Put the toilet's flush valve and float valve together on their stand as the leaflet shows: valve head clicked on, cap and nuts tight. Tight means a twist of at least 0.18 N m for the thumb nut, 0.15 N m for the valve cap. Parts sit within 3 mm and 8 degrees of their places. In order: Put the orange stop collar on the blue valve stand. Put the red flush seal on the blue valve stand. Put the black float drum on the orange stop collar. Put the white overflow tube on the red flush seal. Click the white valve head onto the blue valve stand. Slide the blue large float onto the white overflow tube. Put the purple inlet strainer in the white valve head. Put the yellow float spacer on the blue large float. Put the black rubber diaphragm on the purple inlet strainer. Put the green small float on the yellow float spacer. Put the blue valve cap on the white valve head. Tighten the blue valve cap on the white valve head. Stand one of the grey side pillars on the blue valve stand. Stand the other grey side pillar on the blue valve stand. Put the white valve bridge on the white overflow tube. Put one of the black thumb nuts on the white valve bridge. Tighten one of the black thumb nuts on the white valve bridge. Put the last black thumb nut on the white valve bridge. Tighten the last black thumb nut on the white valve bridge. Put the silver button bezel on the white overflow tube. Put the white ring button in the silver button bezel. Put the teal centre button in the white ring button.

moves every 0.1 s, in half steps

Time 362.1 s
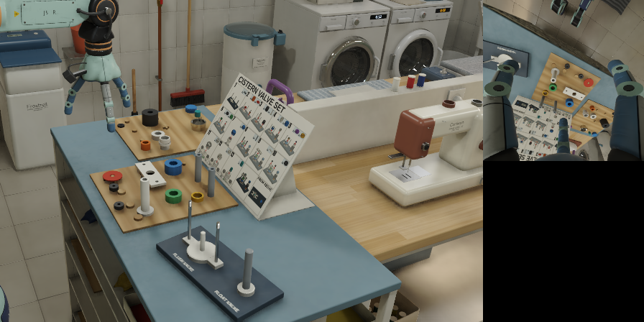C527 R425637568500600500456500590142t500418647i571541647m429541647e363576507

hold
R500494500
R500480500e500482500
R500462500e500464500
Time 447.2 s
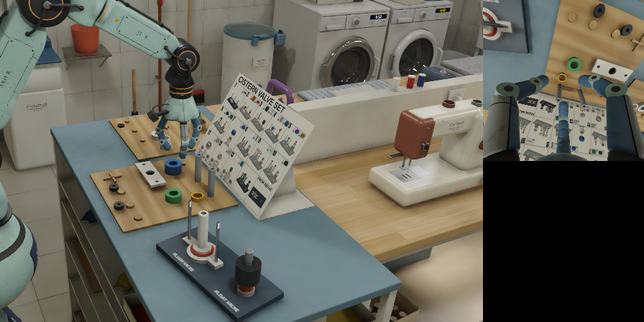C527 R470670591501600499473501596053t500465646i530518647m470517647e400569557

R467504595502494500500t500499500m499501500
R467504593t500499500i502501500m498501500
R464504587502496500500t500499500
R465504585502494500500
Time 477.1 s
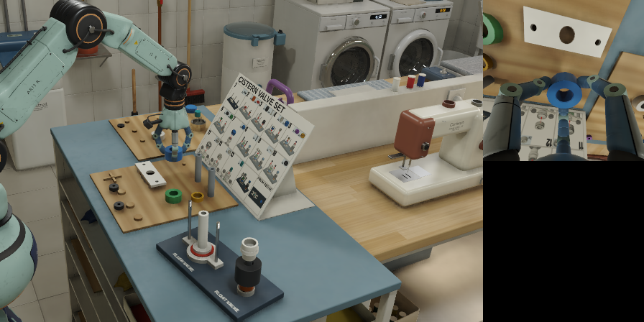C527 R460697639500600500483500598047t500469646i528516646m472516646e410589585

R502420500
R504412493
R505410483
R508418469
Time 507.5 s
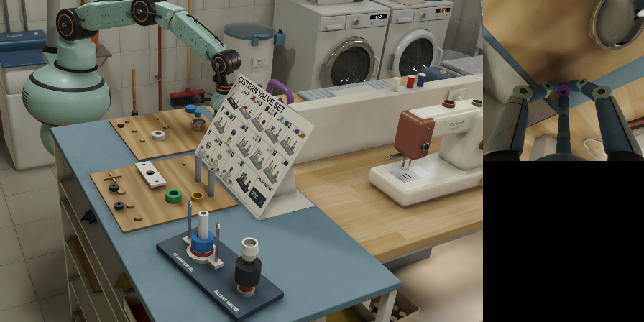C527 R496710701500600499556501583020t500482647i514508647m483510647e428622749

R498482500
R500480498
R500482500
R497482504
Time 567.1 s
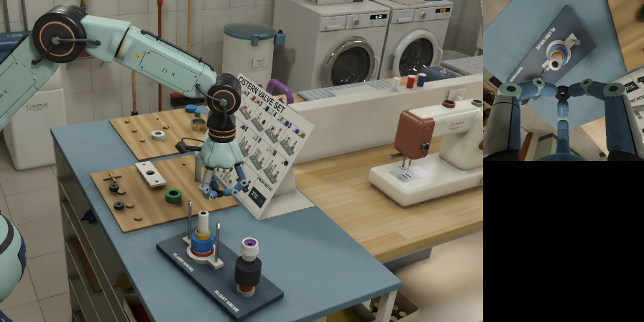C527 R498671537500600500556500583019t500481632i515508632m484508632e416582538

R536498434
R536500434
R538502434
R536504440
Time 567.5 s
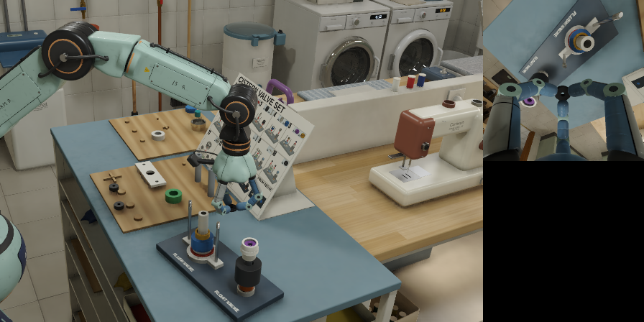C527 R506671522500600500556500583019t500481632i515508632m484508632e422589532

R531504445
R526502452
R525502456
R522504460i497497497m503498498
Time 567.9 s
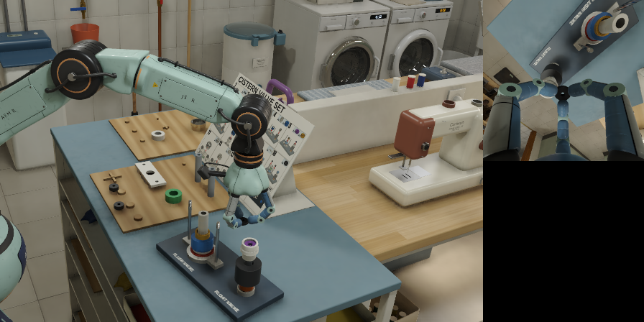C527 R512672511500600500556500583019t500481632i515508632m484508632e428596526

R516510469
R513514474
R510516482
R506516489t500502499i498499499m503499499
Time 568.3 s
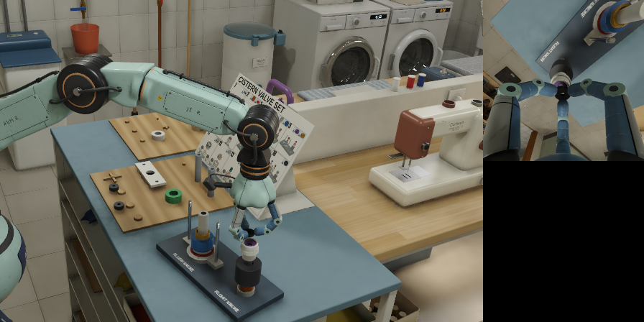C527 R515675505500600500556500583019t500481632i515507632m484508632e431601523

R504510493m502499499
R503506495
R502504498
hold
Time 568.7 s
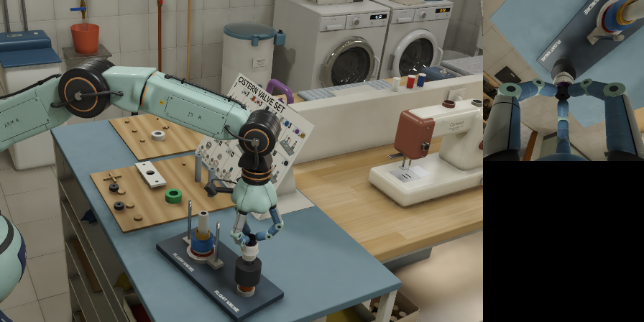C527 R516676504500600499556501583020t500481632i515507632m484508632e432603522

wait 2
R500500500
hold
R500502500
R500504502
R502504502
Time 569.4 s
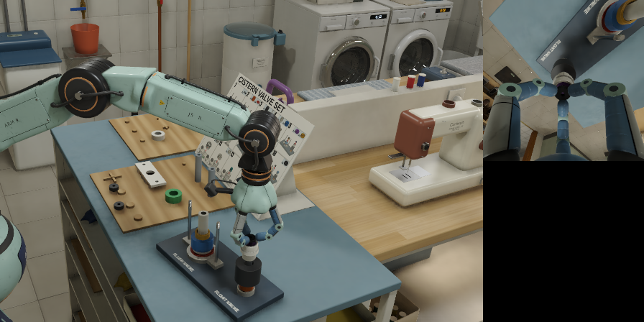C527 R516677504500600499556501583020t500481632i515507632m484508632e431603522

R502504502
R500506500
R500504500
R500502500
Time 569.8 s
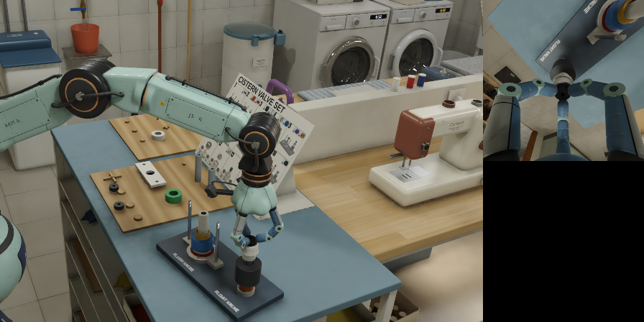C527 R516678504500600499556501583020t500481632i515507632m484508632e432603522

R500502500
R500504500
R500504498
R500504498
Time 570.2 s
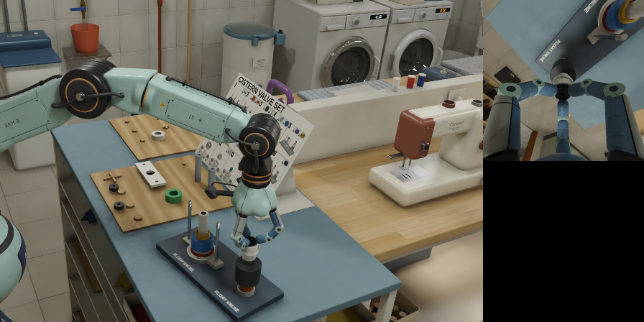C527 R516678504500600499556501583020t500481632i515507632m484508632e432603522

hold
R500502502
R500502502
hold
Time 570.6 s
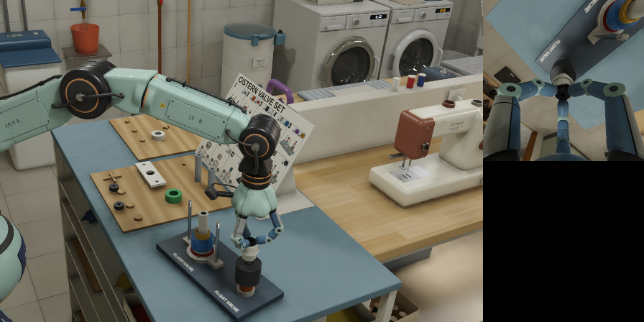C527 R516679504500600499556501583020t500481632i515507632m484508632e432604522

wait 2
R500500498
hold
R498502500
Ri499500500
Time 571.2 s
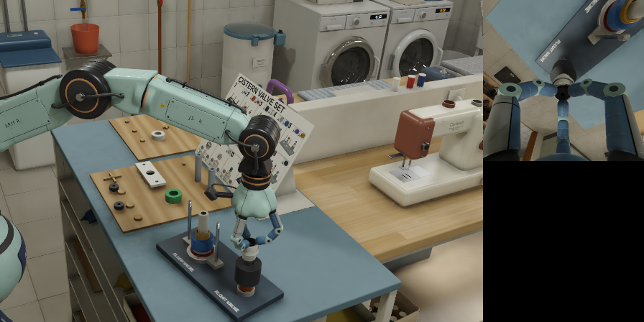C527 R516679504500600499556500583020t500481632i515507632m484508632e432603522

hold
hold
hold
Rt500501500m501499500
Rt500499500i499500500m501500500
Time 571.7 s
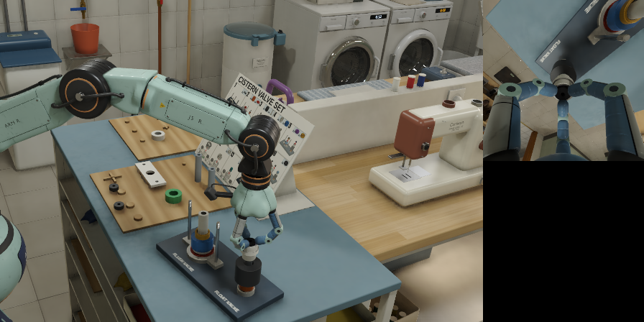C527 R516679504500600499556500583020t500481632i515508632m484508632e432603522

Rt500498500i502501500m498501500
Rt500495500i504502500m496502500
Rt500497500
Rm497502500
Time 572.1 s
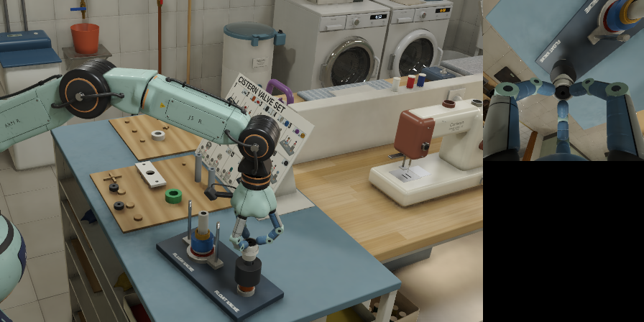C527 R516679504500600499556500583026t500477632i518509632m482509632e432603522

hold
Ri501501500m498501500
Rm499500500
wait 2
R500492500t500499500
R500482502t500498500i503502500m499501500
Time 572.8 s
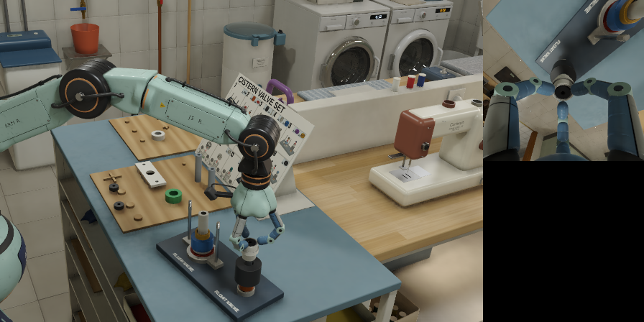C527 R516678504500600499556501583029t500477632i519510632m480510632e432603522

R496470507500502500500i503502501m499502501
R493466517500504500500t500498501i503502501m498502501
R481476535500506500500i502502501m498502501
R471486555500506500500t500498500i502502500m498502500
